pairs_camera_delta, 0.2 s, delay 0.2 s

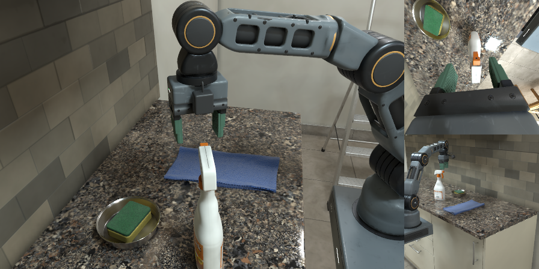R -8 -8 595, 1 85 52, 96 -15 22, 66. Camera 602, -2 -85 -52

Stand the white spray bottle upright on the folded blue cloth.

position x=+16 y=+24 z=-41 rotation rx=-0.2 ry=+8.2 rz=+4.8
